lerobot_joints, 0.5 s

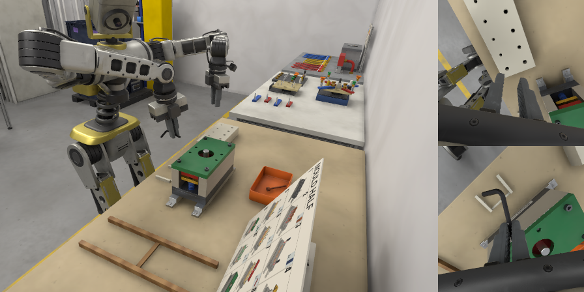R joints 119 40 -115 118 -74 64 -85, 393 -105 1028, 8 18 -98, 40 90 20, 5. L joints 105 49 -94 115 -78 92 -57, 389 181 1052, 0 0 -100, 85 -53 0, 22. Torso joints 438. Base. Camera 889 -780 1436, -39 79 -47, 88 47 6
{"right_j1.pos": 119.0, "right_j2.pos": 39.9, "right_j3.pos": -115.4, "right_j4.pos": 117.7, "right_j5.pos": -74.1, "right_j6.pos": 63.9, "right_j7.pos": -85.1, "right_grip.pos": 5, "left_j1.pos": 104.9, "left_j2.pos": 49.3, "left_j3.pos": -94.1, "left_j4.pos": 115.0, "left_j5.pos": -78.1, "left_j6.pos": 92.4, "left_j7.pos": -56.6, "left_grip.pos": 20, "t1.pos": 438.3, "forward.pos": 0.0, "left.pos": 0.0, "turn_left.pos": 0.0}

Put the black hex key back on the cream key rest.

{"right_j1.pos": 116.0, "right_j2.pos": 27.5, "right_j3.pos": -115.2, "right_j4.pos": 118.4, "right_j5.pos": -78.2, "right_j6.pos": 73.6, "right_j7.pos": -124.2, "right_grip.pos": 0, "left_j1.pos": 104.8, "left_j2.pos": 49.3, "left_j3.pos": -94.2, "left_j4.pos": 115.0, "left_j5.pos": -78.2, "left_j6.pos": 92.3, "left_j7.pos": -56.6, "left_grip.pos": 20, "t1.pos": 438.9, "forward.pos": 0.1, "left.pos": 0.2, "turn_left.pos": 0.0}
